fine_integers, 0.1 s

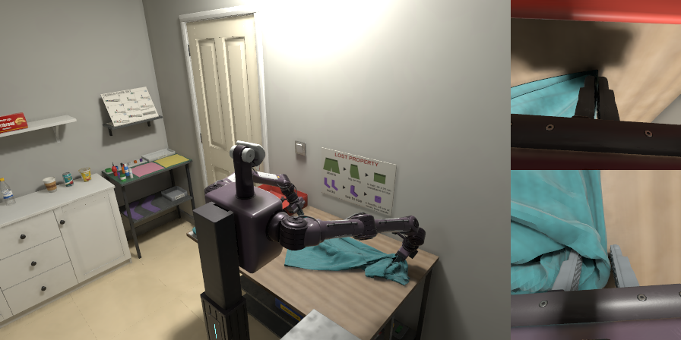R 682 -373 29, 21 38 -90, 98 -4 21, 33. L 685 217 30, 21 -38 -90, 98 3 21, 3. Base. Camera -697 -884 1100, 63 68 -39, 71 -70 -7
68168,-37328,2893,-20884,-20875,-6491,3335,68471,21749,3039,19316,18994,-1645,310,0,0,0

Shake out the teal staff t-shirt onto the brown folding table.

67955,-37297,2928,-20884,-20875,-6489,3337,68470,21757,3026,19317,18991,-1648,531,-11,2,0
